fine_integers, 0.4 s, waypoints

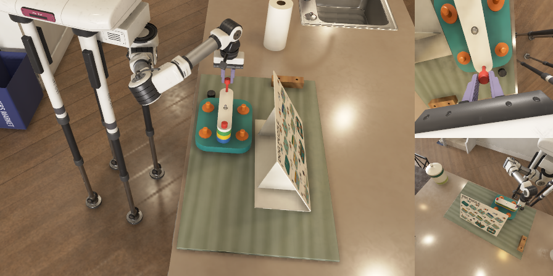R 607 -23 180, 0 0 -100, -97 -25 0, 23. Base. Camera 907 -1192 1226, -20 62 -76, 95 32 1
60685,-2286,18007,24795,-19231,38,2279,0,0,0

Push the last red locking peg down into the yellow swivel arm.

60639,-2318,16988,24811,-19342,39,1798,4,-11,0
